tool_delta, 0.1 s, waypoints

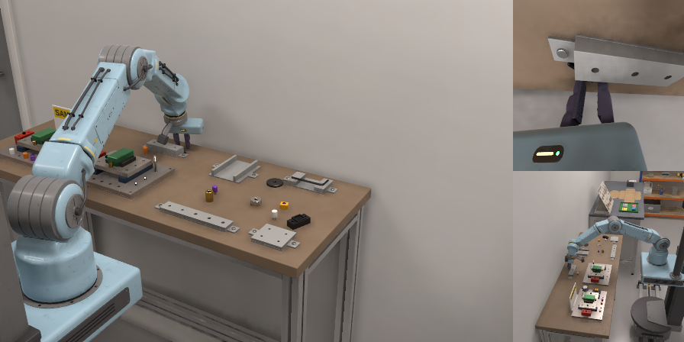R -237 725 1695, 3 97 25, -99 0 12, 19. Base. Camera 743, 0 43 90, 100 0 0

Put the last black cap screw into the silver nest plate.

R501500502 B500500500
